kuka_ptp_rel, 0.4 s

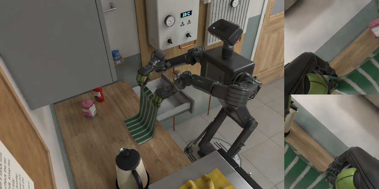R joints 55 40 -25 125 44 -91 33, 511 -180 1164, 37 10 -92, 89 24 38, 0, tips 16 44 122, 21 58 126, 4 57 125, -13 52 122, -27 54 110. L joints 120 29 -106 116 52 -66 89, 516 20 1164, 36 -8 -93, -91 21 -37, 0, tips 17 -46 122, 22 -58 126, 4 -54 124, -13 -50 122, -28 -53 109. Torso joints 462. Base. Camera 939 875 2002, -28 -73 -62, -90 43 -9

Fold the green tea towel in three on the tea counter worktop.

R: PTP_REL {A1 -0.26, A2 -1.59, A3 -1.28, A4 -5.52, A5 -3.11, A6 5.87, A7 -3.19}
L: PTP_REL {A1 -2.23, A2 -0.66, A3 -1.51, A4 -4.96, A5 -4.36, A6 3.73, A7 -0.90}
